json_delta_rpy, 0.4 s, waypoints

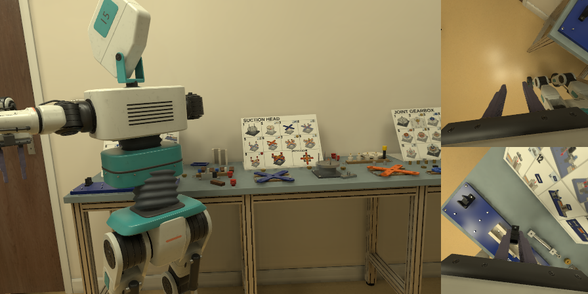R 425 -87 101, 0 0 -100, -2 -100 0, 20. L 287 387 159, 0 0 -100, 1 -100 0, 45. Base. Camera -1052 482 434, 78 -61 -18, -62 -78 -5

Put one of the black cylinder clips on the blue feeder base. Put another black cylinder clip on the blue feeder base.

{"right": {"position": {"x": 18.1, "y": 73.5, "z": -11.7}, "rotation": {"roll": 0.3, "pitch": 0.0, "yaw": -24.9}, "grip": 0.00}, "left": {"position": {"x": 0.0, "y": 0.2, "z": -0.2}}}
